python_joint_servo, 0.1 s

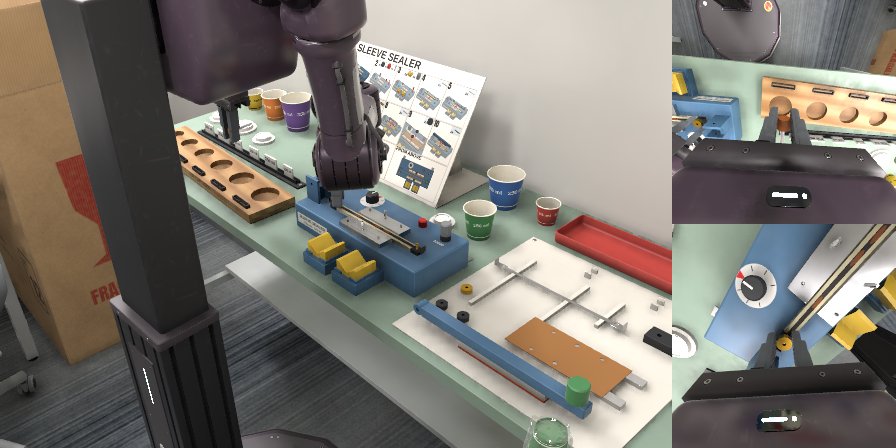R joints 10 -3 -42 77 -53 -85 -35, 342 71 81, 0 0 -100, -76 -64 0, 22. L joints 53 84 -91 133 -62 -28 129, 248 295 190, 0 0 -100, 5 100 0, 17. Torso joints 947. Base. Camera -479 -870 779, 56 65 -52, 73 -68 -6
right.servo_j([0.172, -0.058, -0.741, 1.352, -0.927, -1.482, -0.606])
right.gripper.move(0.022)
left.servo_j([0.921, 1.465, -1.589, 2.318, -1.091, -0.482, 2.250])
left.gripper.move(0.017)
torso.move(0.947)
base.move(0.000, 0.000, 0.000)

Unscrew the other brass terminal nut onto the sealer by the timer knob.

right.servo_j([0.174, -0.055, -0.744, 1.354, -0.924, -1.479, -0.604])
right.gripper.move(0.036)
left.gripper.move(0.000)
